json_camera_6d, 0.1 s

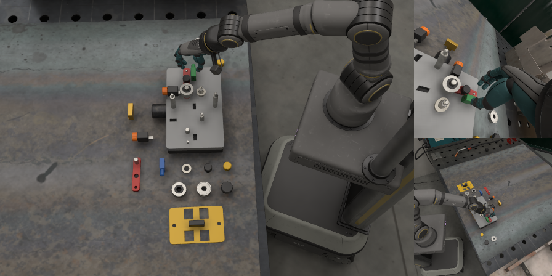R -45 -198 1311, 0 42 91, -93 -33 15, 30, tips 13 18 105, 20 60 105, 6 61 105. Base. Camera 1215, 1 -42 -91
{"arm": {"position": [-0.045, -0.198, 1.311], "rotation": [-0.366, 0.842, -0.396, -0.931, -0.332, 0.153], "gripper": 0.030, "thumb": [0.013, 0.018, 0.105], "index": [0.020, 0.060, 0.105], "middle": [0.006, 0.061, 0.105]}, "base": [0.000, 0.000, 0.000]}

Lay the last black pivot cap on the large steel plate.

{"arm": {"position": [-0.057, -0.185, 1.311], "rotation": [-0.451, 0.808, -0.379, -0.893, -0.411, 0.185], "gripper": 0.030, "thumb": [0.013, 0.017, 0.105], "index": [0.020, 0.060, 0.105], "middle": [0.006, 0.061, 0.105]}, "base": [0.000, 0.000, 0.000]}
